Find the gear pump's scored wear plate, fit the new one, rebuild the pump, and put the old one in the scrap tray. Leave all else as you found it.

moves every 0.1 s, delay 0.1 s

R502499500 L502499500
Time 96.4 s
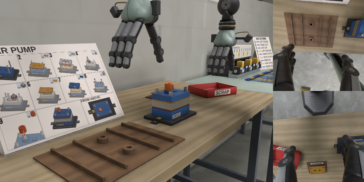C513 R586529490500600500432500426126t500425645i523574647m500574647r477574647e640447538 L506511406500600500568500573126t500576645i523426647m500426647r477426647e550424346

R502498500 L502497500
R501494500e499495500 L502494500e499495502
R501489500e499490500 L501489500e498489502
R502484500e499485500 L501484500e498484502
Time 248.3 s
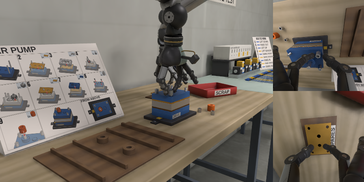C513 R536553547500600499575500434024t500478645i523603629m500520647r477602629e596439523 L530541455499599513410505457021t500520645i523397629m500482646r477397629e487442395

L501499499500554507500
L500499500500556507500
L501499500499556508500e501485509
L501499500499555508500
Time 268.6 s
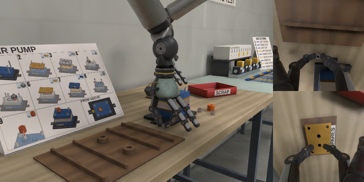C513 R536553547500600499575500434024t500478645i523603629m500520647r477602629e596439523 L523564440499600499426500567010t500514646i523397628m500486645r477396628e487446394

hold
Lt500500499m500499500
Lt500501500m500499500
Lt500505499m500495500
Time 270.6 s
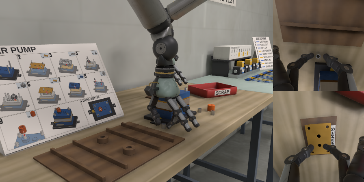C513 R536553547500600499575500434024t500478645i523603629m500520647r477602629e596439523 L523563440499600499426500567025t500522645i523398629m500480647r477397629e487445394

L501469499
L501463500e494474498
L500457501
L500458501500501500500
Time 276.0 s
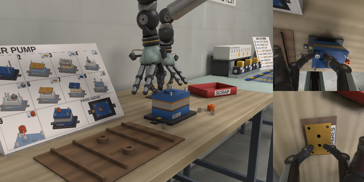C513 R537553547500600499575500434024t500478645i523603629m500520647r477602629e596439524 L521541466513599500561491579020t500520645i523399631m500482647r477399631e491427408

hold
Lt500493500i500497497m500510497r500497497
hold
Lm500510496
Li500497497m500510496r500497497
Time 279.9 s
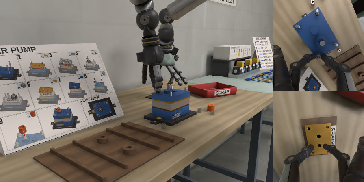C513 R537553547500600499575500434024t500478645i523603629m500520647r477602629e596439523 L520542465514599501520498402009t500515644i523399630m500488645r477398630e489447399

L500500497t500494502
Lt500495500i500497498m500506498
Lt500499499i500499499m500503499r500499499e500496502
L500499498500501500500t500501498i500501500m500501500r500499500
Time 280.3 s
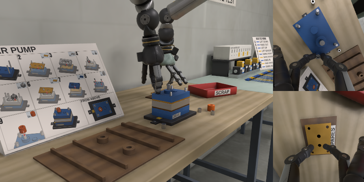C513 R537553547500600499575500434024t500478645i523603629m500520647r477602629e596439523 L520541464514599501519498402009t500513647i523398630m500486645r477398630e489446399

Lt500502499i500501501m500501500e500493504
L500500498501502500500t500502499m500500499
L500500498501506500500t500502499m500500499r500499500e500494504
L500499498502513500500t500504499m500498499
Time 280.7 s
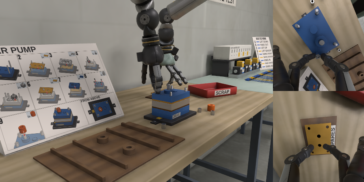C513 R537553547500600499575500434024t500478645i523603629m500520647r477602629e596439523 L520542464514599501517499401013t500515646i523398630m500485645r477398630e489444399

L500499499504530500500t500504500m500497500
L500499499507547500500m500497500
L501497500508554501500e500485506
L501497500508555501500t500503500i500499500m500499501
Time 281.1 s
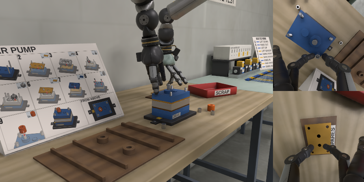C513 R536553547500600499575500434024t500478645i523603629m500520647r477602629e596439523 L519542464515599501464506407019t500519645i523399630m500482645r477399631e489439401

L500495500507555500500
L500495499507555500500i500499499r500498498
L501496499508556501500
L501499499508555501500t500500499
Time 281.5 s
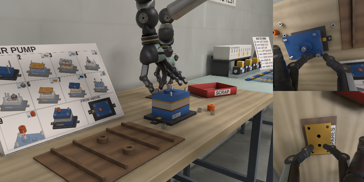C513 R537553547500600499575500434024t500478645i523603629m500520647r477602629e596439523 L519540465514599500407513466023t500521645i523399630m500481646r477399631e489433403

L500500500508555500500
L501501499508555500500r500497497
L501503500508556501500e505487512
L501505499508555501500
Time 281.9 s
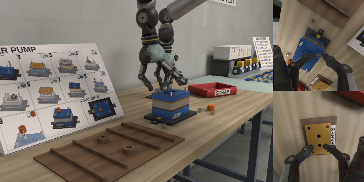C513 R536553547500600499575500434024t500478645i523603629m500520647r477602629e596439523 L519541466514599500413512548022t500521645i523399631m500481646r477399631e490427406

L501503499508555500500
L501500499508555500500i500498498
L501499499508555501500e504491507
L501499499508555501500e503495505
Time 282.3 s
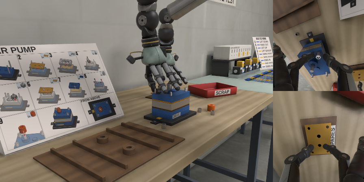C513 R537553547500600499575500434024t500478645i523603629m500520647r477602629e596439524 L520542466513599501479502598022t500521645i523399631m500481646r477400631e492422410

L501499499508555501500e501499502
L501499499507555500500e501503502
L501499499507556500500e501503502
L501499499508556501500e500501501
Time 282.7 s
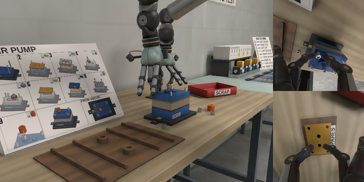C513 R536553547500600499575500434024t500478645i523603629m500520647r477602629e596439523 L521541466513599501559492580022t500521645i523399631m500481646r477400631e492422410

L502499498508555501500e500500501
L501498498508555500500e500500500
L502500497508555500500
L502500497507553500500t500501501
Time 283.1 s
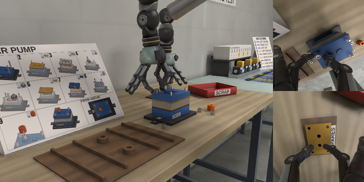C513 R537553547500600499575499434024t500478645i523603629m500520647r477602629e596439524 L521542465514599502599486508020t500519644i523399631m500481646r477400631e492420410

L502499498505538500500t500502501
L501499499503521500500
L501499499502509500500t500503501
Lt500502501
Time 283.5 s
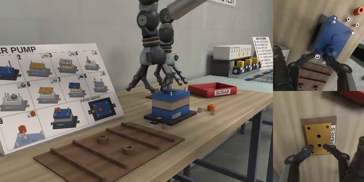C513 R537553547500600499575500434024t500478645i523603629m500520647r477602629e596439524 L521541464514599501591487460021t500520645i523399631m500481646r477400631e494417412

L500500499
hold
Li500497497m500504501
Lt500493500m500510497
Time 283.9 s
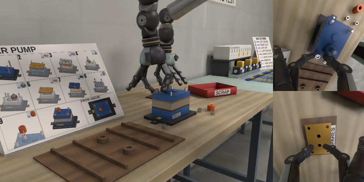C513 R536553547500600499575500434024t500478645i523603629m500520647r477602629e596439524 L521542464514599502590488459022t500521645i523399631m500481646r477400631e494417412

Lt500491500
L501499499i500497497m500510496
Lm500510496
hold
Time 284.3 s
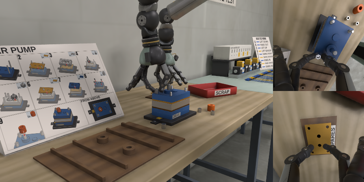C513 R536553547500600499575499434024t500478645i523603629m500520647r477602629e596439524 L521542465514599502591488459010t500514645i523399631m500486645r477400631e494417412

hold
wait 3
L502498499498492500500
L502498499497481500500
L501498499495466500500
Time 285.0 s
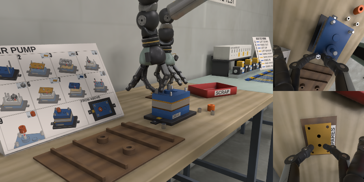C513 R536553547500600499575500434024t500478645i523603629m500520647r477602629e596439524 L521542465514599501594487468010t500514646i523399631m500486645r477400631e494418412

L501498499493452500500
L501499499493446500500
L501499499493445500500
L501499500492444500500
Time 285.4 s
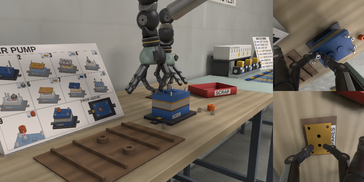C513 R536553547500600499575500434024t500478645i523603629m500520647r477602629e596439524 L521541465513599501595487528010t500514646i523399631m500487645r477400631e492423409

L501499500492445500500
L501499500493445500500
L501499500493445500500
L500499500493446500500
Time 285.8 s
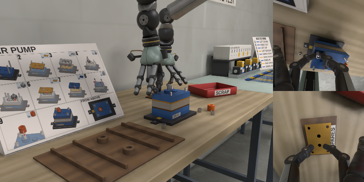C513 R536553547500600499575500434024t500478645i523603629m500520647r477602629e596439524 L520541466513599501533495594010t500514646i523399631m500487645r477400631e489433405

L500499500493445500500e500514496
L500498500492445500500
L500498500492446500500
L500499500493446500500
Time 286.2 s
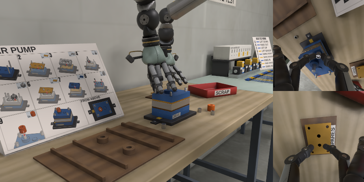C513 R536553547500600499575500434024t500478645i523603629m500520647r477602629e596439523 L520541466513599500452507588010t500514646i523399631m500487645r477400631e489439402

L499499499493446500500
L499499499493446500500e501511497
L499499499493446500500
L499499498493446500500e501505500
